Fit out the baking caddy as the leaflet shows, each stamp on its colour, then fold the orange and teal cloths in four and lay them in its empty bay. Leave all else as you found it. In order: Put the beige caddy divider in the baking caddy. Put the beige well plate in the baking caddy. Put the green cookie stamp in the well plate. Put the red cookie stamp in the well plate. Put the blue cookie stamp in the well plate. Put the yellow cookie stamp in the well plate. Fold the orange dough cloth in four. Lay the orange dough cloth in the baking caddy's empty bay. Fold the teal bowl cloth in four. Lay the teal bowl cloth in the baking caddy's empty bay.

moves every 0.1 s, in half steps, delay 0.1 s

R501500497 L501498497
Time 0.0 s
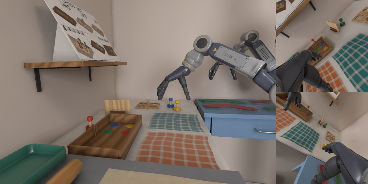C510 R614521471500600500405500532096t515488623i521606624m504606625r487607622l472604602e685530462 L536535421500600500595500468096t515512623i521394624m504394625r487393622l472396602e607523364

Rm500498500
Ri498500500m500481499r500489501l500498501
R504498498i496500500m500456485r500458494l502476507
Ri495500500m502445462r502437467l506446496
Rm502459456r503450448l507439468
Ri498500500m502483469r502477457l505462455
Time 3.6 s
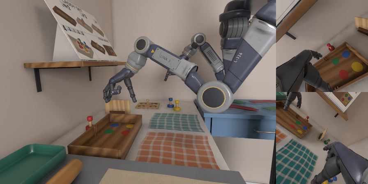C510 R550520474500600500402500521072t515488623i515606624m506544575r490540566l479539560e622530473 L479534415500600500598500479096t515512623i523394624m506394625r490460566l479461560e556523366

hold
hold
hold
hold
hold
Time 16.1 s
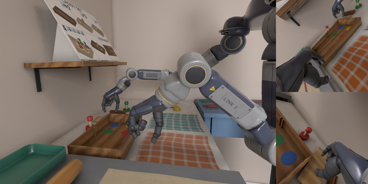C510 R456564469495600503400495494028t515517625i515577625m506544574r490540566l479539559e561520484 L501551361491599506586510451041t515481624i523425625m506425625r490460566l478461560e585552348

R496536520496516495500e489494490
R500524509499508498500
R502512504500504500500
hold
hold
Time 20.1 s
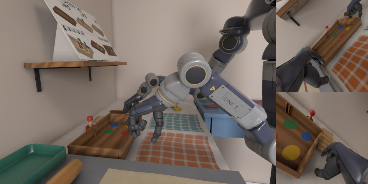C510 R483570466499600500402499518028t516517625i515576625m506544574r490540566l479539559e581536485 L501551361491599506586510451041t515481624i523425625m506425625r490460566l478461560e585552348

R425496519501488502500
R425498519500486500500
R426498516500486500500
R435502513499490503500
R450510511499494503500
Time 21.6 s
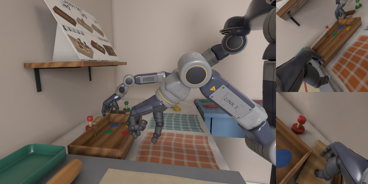C510 R455572472499600500400499504030t515514625i515576625m506544574r490540566l479539559e559519481 L501551361491599506586510451041t515481624i523425625m506425625r490460566l478461560e585552348

R513514500t500506499
R519514498501504502500
R522512496
R525512497500504500500
R525510497500506500500t501497501
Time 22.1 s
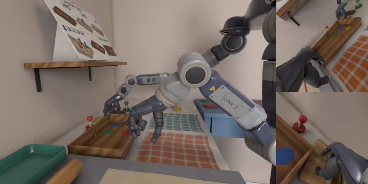C510 R458572472498600500400498507022t514524623i515578625m506544574r490540566l479539559e563522483 L501551361491599506586510450041t515481624i523425625m506425625r490460566l478461560e585552348

R524510495t501494502
R521510497t501492502
Rt501490502
Rt501489502
Rt501488502
Rt501488501
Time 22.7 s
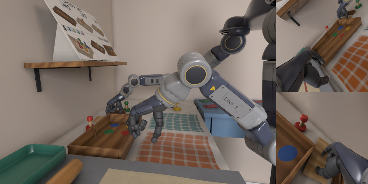C510 R461572471497600500400497509024t515521625i515577625m506544574r490540566l479539559e565524483 L501551361491599506586510451041t515481624i523425625m506425625r490460566l478461560e585552348

Rt501488501
R508508498t500488501
R508500498t500489500
R506486499
R504474500500502500500e498490510
R503472501t500505500
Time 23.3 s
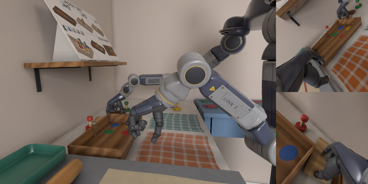C510 R461570471498600500400498509036t515509625i515577625m506544574r490540566l479539559e565524485 L501551361491599506586510450041t515481624i523425625m506425625r490460566l478461560e585552348

R504480500t500507500
Rt500507500
R502496499
hold
hold
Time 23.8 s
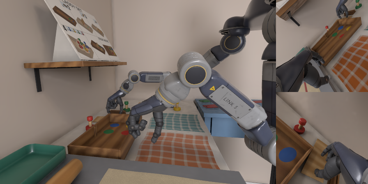C510 R461567471498600500400498510029t516516625i515577625m506544574r490540566l479539559e565523485 L501551361491599506586510450041t515481624i523425625m506425625r490460566l478461560e585552348

Rt504503500i500504500m500500501
Rt529518498i501519499m499499515r499499505l500500501
Rt549539485i505542491m497529545r498509535l500499513
Rt547558468i509552480m497582543r493551554l492521540
Rt519565456i509544475m499601513r493595531l483563538
Rt493553460i507524481m501575486r495588500l478580510
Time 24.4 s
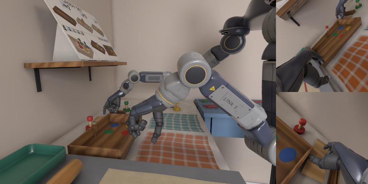C510 R462567472499600500400499510034t569563605i522626613m503596627r486567616l477547590e565523485 L501551361491599506586510450041t515481624i523425625m506425625r490460566l478461560e585552348

Rt485530477i503510490m501532482r499550482l487561486
Rt490510494i502502498m500507495r500513491l497524485
Rt496496507i502494507m500481511r500493505l501504496
Rt493488515i502483515m501424514r503446517l503478513
Rt485482517i502479517m501397476r506407489l512435509
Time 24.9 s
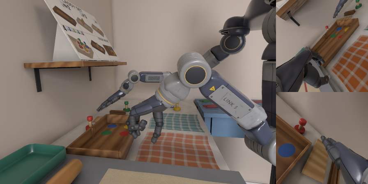C510 R461567471498600500400498510021t557600579i528638603m504635617r483631609l459618589e565523485 L501551361491599506586510451041t515481624i523425625m506425625r490460566l478461560e585552348

Rt477482513i502482512m501422442r506415450l518421477
Rt482487508i501489506r504456443l514445453
Rt491495502i500491504l508483459
Rt498497500i499492503m500500493
Rr500501494l501501495
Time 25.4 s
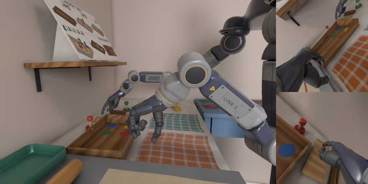C510 R461567471498600500400498510000t533580595i529614620m505540566r490536564l478537557e565523485 L501551361491599506586510451041t515481624i523425625m506425625r490460566l478461560e585552348

R495502504504502503500
R483510510509506509500l500500499
R471518518514510515500t499499500
R463526524518516520500
R460526524518514520500
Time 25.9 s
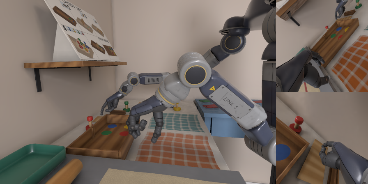C510 R456570475491599508402490515000t533578595i529610621m505540564r490537559l478537554e563523482 L501551361491599506586510451041t515481624i523425625m506425625r490460566l478461560e585552348

R464520517513510514500
R466514512508506507500
R469510508504502505500
R476510505
R488510503
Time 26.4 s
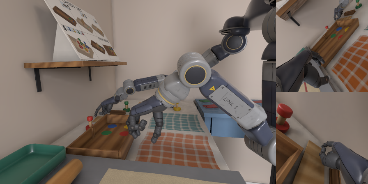C510 R446575479483597518404480520000t533578595i529610621m505540564r490537559l478537554e556519476 L501551361491599506586510451041t515481624i523425625m506425625r490460566l478461560e585552348

R498512501
R504510500
R512508497
R522504496
R531500494
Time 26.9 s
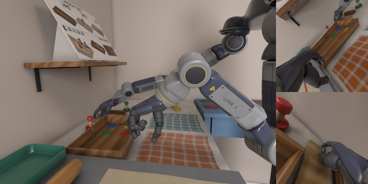C510 R446578479483597518404479520000t533578595i529610621m505540564r490537559l478537554e558521476 L501551361491599506586510450041t515481624i523425625m506425625r490460566l478461560e585552348

R537498493i500499501
R540498492
R540500492e531522518
R540500492e530520517
R540500492e530520512
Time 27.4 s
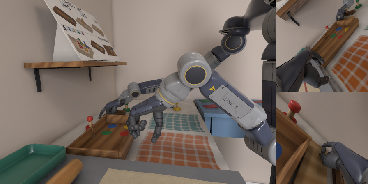C510 R456578477482597518404479520000t532578595i529611621m505540564r490537559l478537554e568528481 L501551361491599506586510450041t515481624i523425625m506425625r490460566l478461560e585552348

R536500492
R530500492
R520500495i500498501
R511500499
Ri500498500
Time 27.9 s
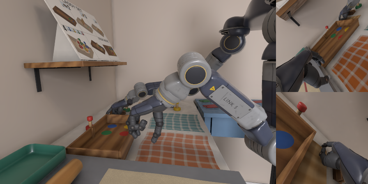C510 R463578475482597518404479520000t532578595i529611621m505540564r490537559l478537554e574532482 L501551361491599506586510450041t515481624i523425625m506425625r490460566l478461560e585552348

R502500499i500499500
Ri500498500
hold
R508498498
R518498496i500497501
R528500493
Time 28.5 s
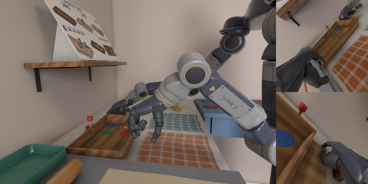C510 R465578475483597518404479520000t532578595i529610621m505540564r490537559l478537554e575533482 L501551361491599506586510450041t515481624i523425625m506425625r490460566l478461560e585552348

R536498492
R540498492
R542500491i500498501
R540500492i500498501
R536496492
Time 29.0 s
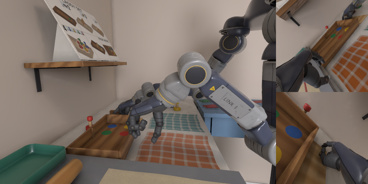C510 R475578472482597518404479520000t532578595i529609622m505540564r490537559l478537554e585539482 L501551361491599506586510450041t515481624i523425625m506425625r490460566l478461560e585552348

R524488495i500499501
R511478499
R505464502i500502499
R507446505e492488520
R510448506500492500500
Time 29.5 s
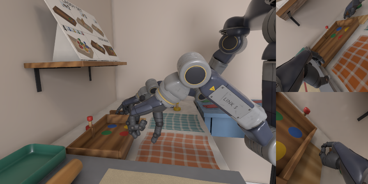C510 R478572472483597518404479520000t532578595i529608622m505540564r490537559l478537554e587540482 L501551361491599506586510450041t515481624i523425625m506425625r490460566l478461560e585552348

R509464505499480498500
R509480505496470497500
R509488505496466497500
R509492505497464499500
R508494503497462499500
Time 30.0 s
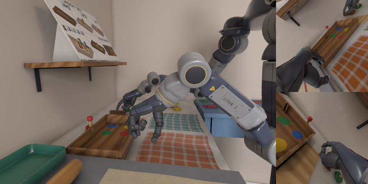C510 R481564473480597511402481494000t532578595i529609621m505540564r490537559l478537554e590537490 L501551361491599506586510450041t515481624i523425625m506425625r490460566l478461560e584552348

R509494505496462497500
R509494505496464497500
R508494503495464498500
R508492503495462498500e494470529
R507492505497462499500e491470527
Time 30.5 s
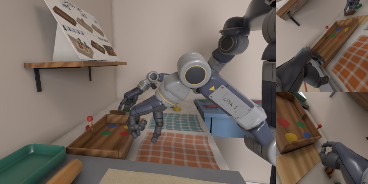C510 R483563474480598501410482460000t532578595i529609621m505540564r490537559l478537554e591530498 L501551361491599506586510451041t515481624i523425625m506425625r490460566l478461560e584552348

R509494505497464499500
R508494503496464497500
R507494501496462497500
R508492503496462497500
R508494503497462499500
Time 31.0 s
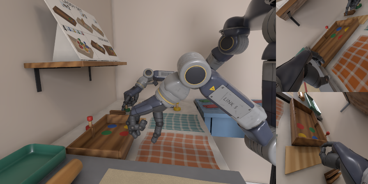C510 R484561475484598491429482432000t532578595i529609621m505540564r490537559l478537554e586525502 L501551361491599506586510450041t515481624i523425625m506425625r490460566l478461560e585552348

R506492504497462499500
R506492504496464497500
R507492501496464497500
R507494501497464499500
R508494503499462498500
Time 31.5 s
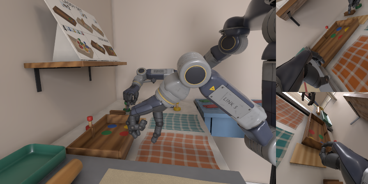C510 R486560476489598483457480412000t532578595i529609621m505540564r490537559l478537554e576518501 L501551361491599506586510450041t515481624i523425625m506425625r490460566l478461560e585552348

R508494503498462496500
R505494502496466497500
R505494502497472499500
R504496500500482500500
hold
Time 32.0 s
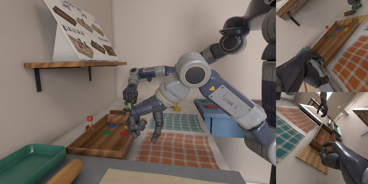C510 R487559477496598479483479404000t532578595i529609621m505540564r490537559l478537554e564510497 L501551361491599506586510450041t515481624i523425625m506425625r490460566l478461560e585552348

R504498498
hold
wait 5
Rt500498502i499500500
Rt499484516i496500501m500500502
Rt494457529i491498502m501501505r500501501l500500501
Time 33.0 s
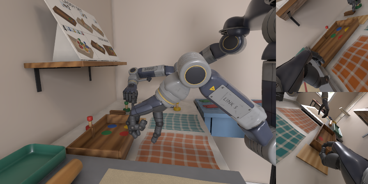C510 R487559477496598480483479404000t533577596i528610621m505540564r490537559l478537554e564509497 L501551361491599506586510450041t515481624i523425625m506425625r490460566l478461560e585552348

Rt489432528i491496503m501503508r500502505l501500501
Rt486429513i492496502m501502507r500501505l501501504
Rt488450500i495497501m500502505r500501504l501501502
Rt493474495i497499500m500501503
Rr500501501l500500501
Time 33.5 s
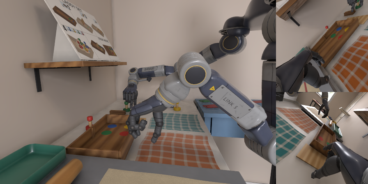C510 R487559477496598480483479404065t517494625i516606624m506543573r490539564l479538557e564509497 L501551361491599506586510450041t515481624i523425625m506425625r490460566l478461560e585552348

Rr500501501
Rt499511501i499493501r500501502l500501502
Rt499516500i499488501
Rt500516497i500488501
Rt500512490i500493498
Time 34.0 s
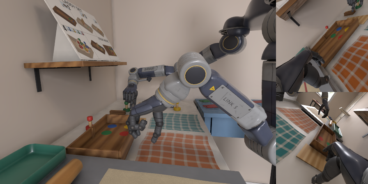C510 R487559477496598480483479404052t515501624i515594627m506543574r490540566l478539559e564509497 L501551361491599506586510450041t515481624i523425625m506425625r490460566l478461560e585552348

Rt500512484i500492490
Rt501510486i501489483
Rt501509491i501490484
Rt500503497i501491491
Rt500504499i500497497
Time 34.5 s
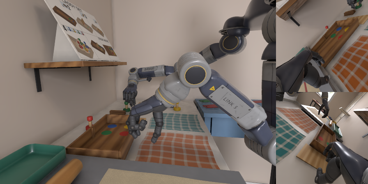C510 R487559477496598480483479404027t517518606i516578609m506543574r490540566l478539560e564509497 L501551361491599506586510450041t515481624i523425625m506425625r490460566l478461560e585552348

Rt500503500i501496500
Rt500505500i500496499m500500499r500500499l500500499
Rt500501500i500498500m500501500r499500500l501500500
Rt500504499i501494498m500500499r500500499l501500499
Rt501510497i502488496m500500497r500500497l500501498
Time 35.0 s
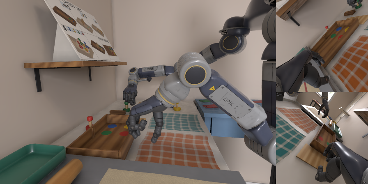C510 R487559477496598480483479404020t516522606i517572607m506544574r490540566l479539559e564509497 L501551361491599506586510450041t515481624i523425625m506425625r490460566l478461560e585552348

R503504496t501499501i500501501m500500501r500500501l500500501
R501516493t500496501r500500501l500500501
R499530489m500500502
R498546486
R497548484
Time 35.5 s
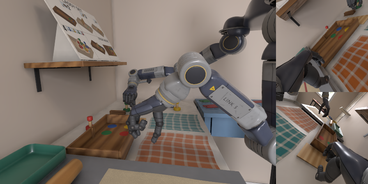C510 R487564475496598479483479404020t516523606i517572608m506544574r490540566l479539559e563511494 L501551361491599506586510450041t515481624i523425625m506425625r490460566l478461560e585552348

R498536487
R499520494
hold
R504498498
hold
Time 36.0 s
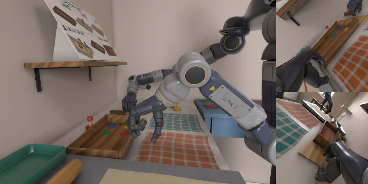C510 R486571473496598480483479404020t516522606i517572608m506544574r490540566l479539559e561512492 L501551361491599506586510450041t515481624i523425625m506425625r490460566l478461560e585552348

hold
R501502497
R501506497
R503510496
R503514496
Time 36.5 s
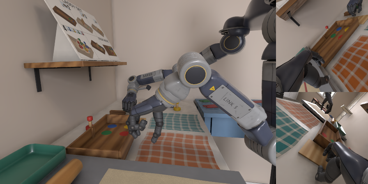C510 R486572473496598480483479404020t516522606i517572608m506544574r490540566l479539559e561512491 L501551361491599506586510450041t515481624i523425625m506425625r490460566l478461560e585552348

R503516496
R503516496
R503512496
R503508496
hold
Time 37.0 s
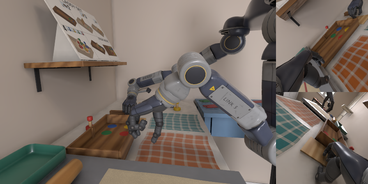C510 R486577472496598480483479404020t516522606i517572608m506544574r490540566l479539559e559513489 L501551361491599506586510450041t515481624i523425625m506425625r490460566l478461560e585552348

hold
hold
R502500490
R501500484
R500502482t500499501
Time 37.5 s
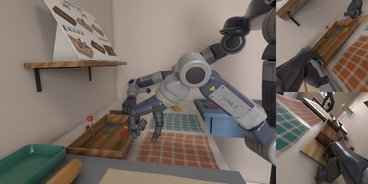C510 R486577471496598480483480404020t516522606i517572608m506544574r490540566l479539559e559513488 L501551361491599506586510450041t515481624i523425625m506425625r490460566l478461560e585552348

R500502482
R501502484
R503502488e496496500
R503502488e496496500
R502500490e495502498
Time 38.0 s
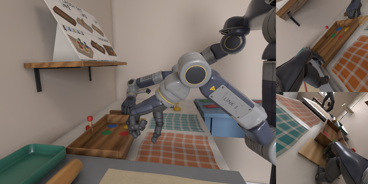C510 R485577468496598480483480403022t516521607i517572608m506544574r490540566l479539559e560513489 L501551361491599506586510450041t515481624i523425625m506425625r490460566l478461560e585552348

R504494489e500504500
R504484489t501501500e503502507
R502476490
R502472490499500503500
R501472488500500504500t500503499
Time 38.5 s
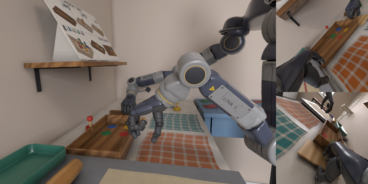C510 R485573466495598480483479404022t517520607i517572608m506544574r490540566l479539559e562514491 L501551361491599506586510450041t515481624i523425625m506425625r490460566l478461560e585552348

R501474488501500506500
R501476488501502506500t499503499
R500476487502502508500
R499476485503502510500
R501478484501502511500t499503499
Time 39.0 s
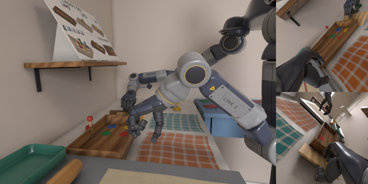C510 R485566463488598481483480403022t517521606i517572608m506544574r490540566l479539559e567516495 L501551361491599506586510450041t515481624i523425625m506425625r490460566l478461560e585552348

R500480482500502509500
R499480480502502508500
R499482479503502510500
R499484480501502511500
R498482481501502511500
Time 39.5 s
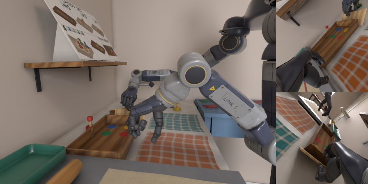C510 R484561458479596483484479404019t516523606i517572608m506544574r490540566l479539559e571519496 L501551361491599506586510451041t515481624i523425625m506425625r490460566l478461560e585552348

R499484480503502510500t501499501
R500488482502502508500
R499490485
R500494491499500503500t500499500
hold
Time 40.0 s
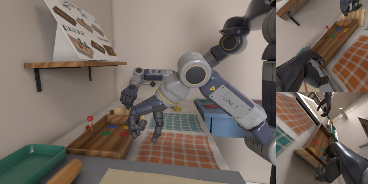C510 R483558454473595484484479404020t517522607i517572608m506544574r490540566l479539559e573521496 L501551361491599506586510451041t515481624i523425625m506425625r490460566l478461560e585552348

hold
hold
hold
R501496493e497494504
R500496487
R499494480
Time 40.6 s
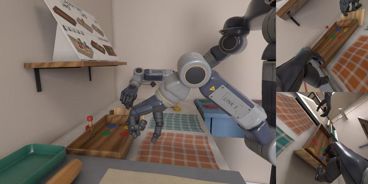C510 R483558454473595484484479404021t517522606i517572608m506544574r490540566l479539559e573521496 L501551361491599506586510450041t515481624i523425625m506425625r490460566l478461560e584552348

R499494476
R500494473
R499494474
R498494477
R498494477
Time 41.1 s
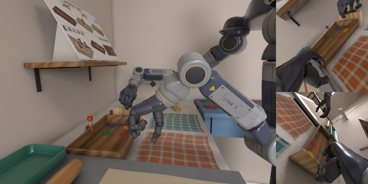C510 R482556447473595484484479404021t517522606i517572608m506544574r490540566l479539559e571521495 L501551361491599506586510451041t515481624i523425625m506425625r490460566l478461560e584552348

R498496483
R500496491
hold
R503496496
R504492498
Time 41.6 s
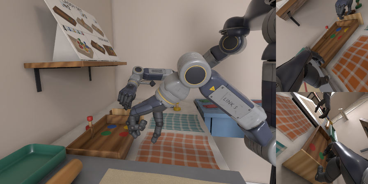C510 R481556444473595484484479404021t517521606i517572608m506544574r490540566l479539559e570521494 L501551361491599506586510450041t515481624i523425625m506425625r490460566l478461560e584552348

R502490499
R502488499
R502488499
R503488501
R503484501
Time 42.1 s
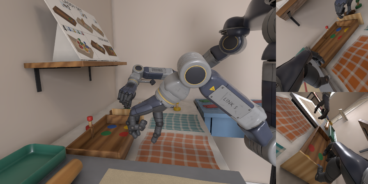C510 R481553444473595484484479404021t517522606i517572608m506544574r490540566l479539559e570520494 L501551361491599506586510450041t515481624i523425625m506425625r490460566l478461560e584552348

R502472499
R502460499e492480511
R502460499e492478511
R502468499
R502480499
